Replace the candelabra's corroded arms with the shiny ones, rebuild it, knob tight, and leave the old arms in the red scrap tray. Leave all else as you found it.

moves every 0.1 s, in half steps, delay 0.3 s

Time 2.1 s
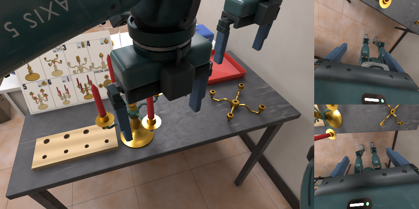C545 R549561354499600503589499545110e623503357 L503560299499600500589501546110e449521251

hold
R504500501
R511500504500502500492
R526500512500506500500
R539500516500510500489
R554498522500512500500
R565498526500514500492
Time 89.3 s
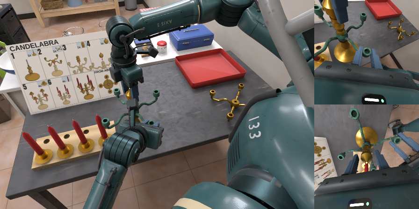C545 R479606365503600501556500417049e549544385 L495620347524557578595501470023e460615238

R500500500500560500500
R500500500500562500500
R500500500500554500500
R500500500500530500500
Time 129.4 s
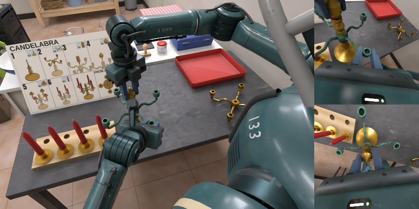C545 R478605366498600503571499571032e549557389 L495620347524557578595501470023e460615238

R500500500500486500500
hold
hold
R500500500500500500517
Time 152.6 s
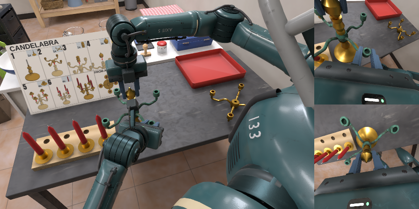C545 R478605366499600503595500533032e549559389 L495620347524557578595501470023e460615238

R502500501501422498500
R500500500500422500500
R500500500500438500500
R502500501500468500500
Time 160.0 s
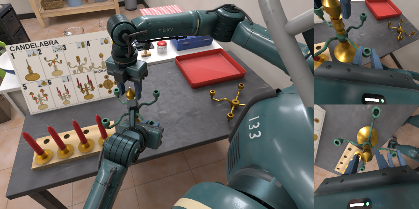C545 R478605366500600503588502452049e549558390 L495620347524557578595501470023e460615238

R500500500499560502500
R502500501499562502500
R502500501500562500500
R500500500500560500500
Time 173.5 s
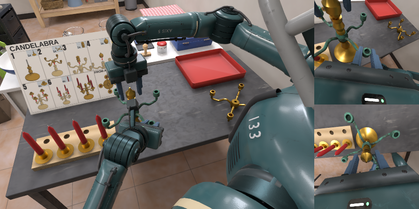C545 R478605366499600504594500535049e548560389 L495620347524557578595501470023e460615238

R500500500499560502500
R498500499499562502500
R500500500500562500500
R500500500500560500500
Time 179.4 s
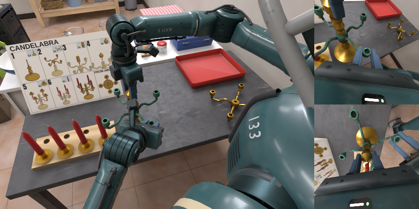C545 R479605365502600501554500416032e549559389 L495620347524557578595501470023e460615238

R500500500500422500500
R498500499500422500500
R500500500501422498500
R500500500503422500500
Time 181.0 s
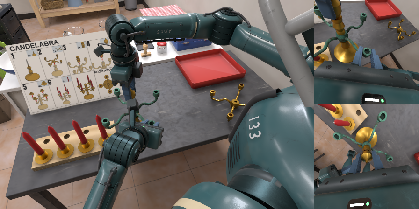C545 R477604366497600502521499598032e548561389 L495620347524557578595501470023e460615238

hold
hold
R500498500
hold
R500496500
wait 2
R500498500
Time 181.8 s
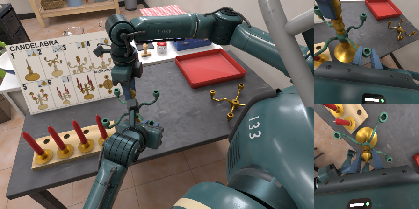C545 R477604366497600502520499598032e548561389 L495620347524557578595501470023e460615238

R500496500
hold
hold
R500498500
hold
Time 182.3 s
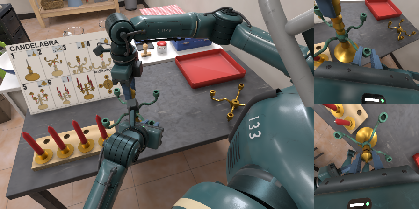C545 R477604366497600502520499598032e548560389 L495620347524557578595501470023e460615238

R500498500
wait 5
R500498500500500500490
R502496501
R502492501
R500488500
R500488500
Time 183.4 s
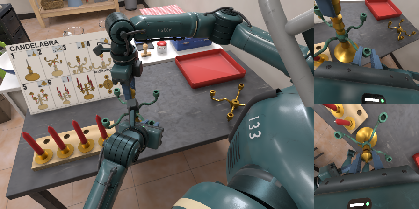C545 R477603366497600502520499598032e548560389 L495620347524557578595501470023e460615238

R500488500
R500488500498500499500
R500488500
R500490500
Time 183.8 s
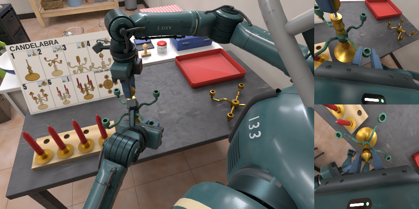C545 R477601366497600502520499598031e548559389 L495620347524557578595501470023e460615238

R500492500
R500494500
hold
hold
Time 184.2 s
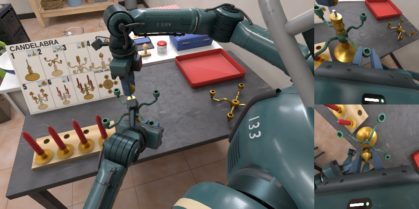C545 R477599366497600501520499598031e548558388 L495620347524557578595501470023e460615238

R504498501500502500500
R512496504500506500500
R523492510500514500500
R532490514500520500500
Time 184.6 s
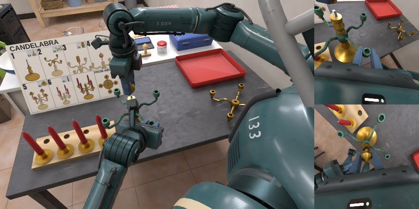C545 R477598366497600501520499598031e548558388 L495620347524557578595501470023e460615238

R540492517500526500500
R545494517498530499500
R548498516498530499500
R547504518501530498500
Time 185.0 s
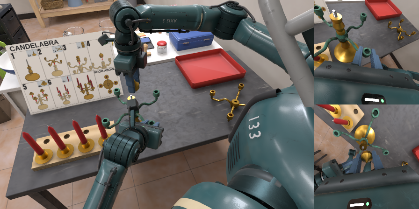C545 R482597368497600502529499596031e552557392 L495620347524557578595501470023e460615238

R547508518501530498500
R548508516498530499500
R550508517498530499500
R547508518500530500500
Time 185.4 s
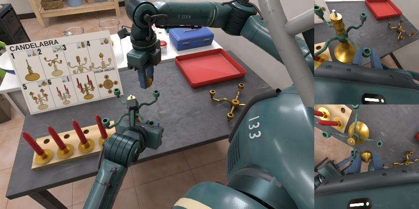C545 R492597372498600502550499586031e561558398 L495620347524557578595501470023e460615238

R547508518500530500500
R547506518500530500500
R548506516500530500500
R548508516501530498500
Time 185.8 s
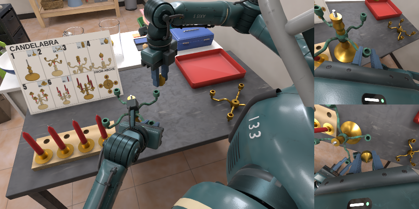C545 R502599376498600502567499574031e571559404 L495620347524557578595501470023e460615238

R547510518500530497500
R547510518498530499500
R545510517500530500500
R541512516500530500500
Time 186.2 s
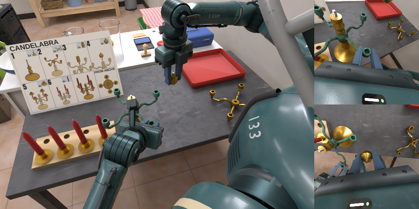C545 R514601380499600503584499554031e581561408 L495620347524557578595501470023e460615238

R536516512500530500500
R533520513500530500500
R533528513500528500500
R532536511500526500500
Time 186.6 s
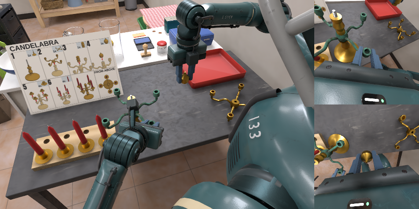C545 R523603383499600503593499536031e592562410 L495620347524557578595501470023e460615238

R527552511500520500500e534516501
R523566510500514500500
R514574505500510500500
R504578501500510500500
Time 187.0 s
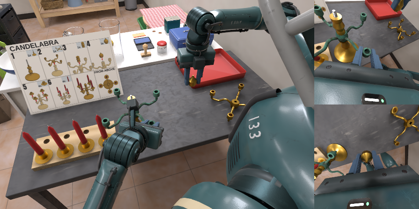C545 R530608386500600503599500515031e601566411 L495620347524557578595501470023e460615238

R500578500500510500500
R500578500500510500500
R500578500500510500500
R498576499500510500500
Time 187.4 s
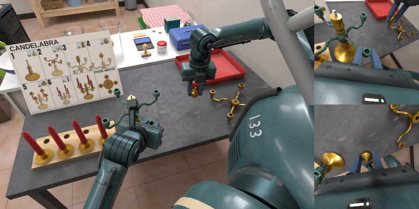C545 R535626387501600503600499503031e605572411 L495620347524557579595501470023e460615238

R500568497500510500500
R500558500500508500500
R500538500500506500500
R501522498e497504500
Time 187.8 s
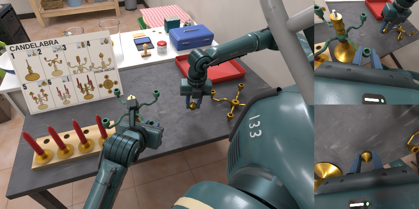C545 R534643387501600503600499495031e604579410 L495620347524557578595501470023e460615238

R500510500
hold
hold
hold
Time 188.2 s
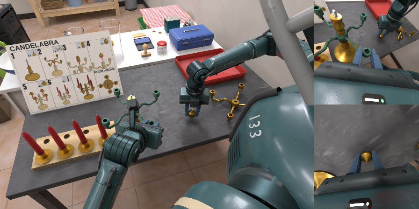C545 R535653387502600502600499490031e603583410 L495620347524557579595501470023e460615238

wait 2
R502502501
R502504501
R500506500
R500506500
R500506500
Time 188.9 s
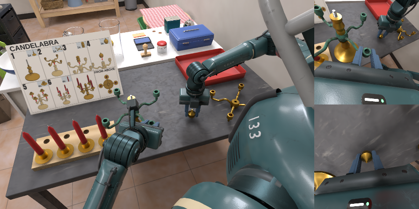C545 R535653387501600502600499490031e603583410 L495620347524557578595501470023e460615238

R500506500
R500506500
R500506500
R500506500
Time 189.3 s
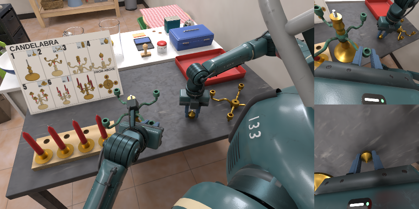C545 R535655387502600503600499490031e603584410 L495620347524557578595501470023e460615238

R500500500
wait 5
R500500500502500501515
hold
hold
hold
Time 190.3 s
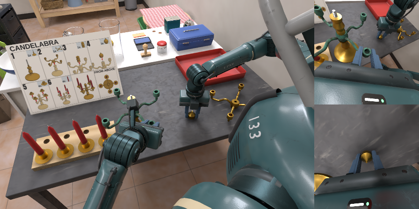C545 R535655387501600503600499490031e603584409 L495620347524557579595501470023e460615238

hold
hold
R500494500
R498486499
R500472500
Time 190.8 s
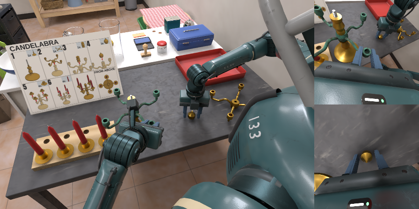C545 R535655387501600503600499490046e603584409 L495620347524557578595501470023e460615238

R500460500
R500450500
R498440499498500499500
R496436499
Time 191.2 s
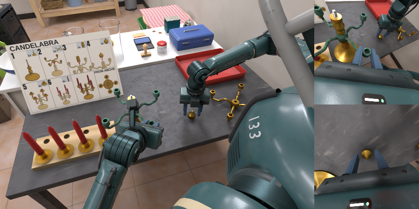C545 R535651387501600503600500490046e604583410 L495620347524557578595501470023e460615238

R491434498
R488428496
R484422495
R481420496500502500500
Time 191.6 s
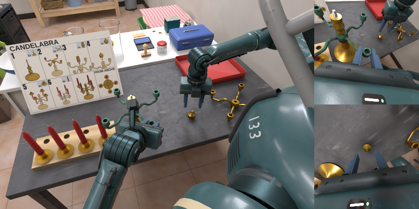C545 R534638387501600503600499490046e604578410 L495620347524557578595501470023e460615238

R479420494
R478422493e471458498
R472424491
R461430488
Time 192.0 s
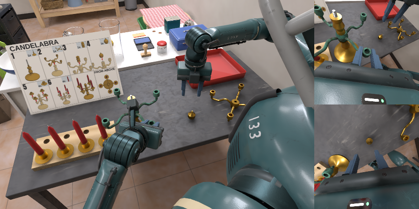C545 R531622386501600503599499490046e601571411 L495620347524557578595501470023e460615238

R450438483
R441454478
R434470475
R429484474
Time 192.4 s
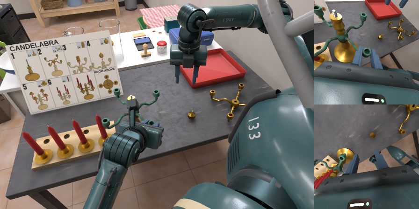C545 R523604384501600503599499489046e593563410 L495620347524557579595501470023e459616238

R425492473
R425496473
R426498472
R426498472
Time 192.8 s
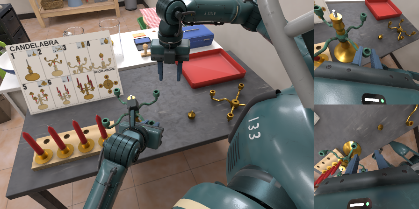C545 R508598378502600503599499489046e577559406 L495620347524557579595501470023e459616238

R427500470
R429502471
R432506474
R452518481
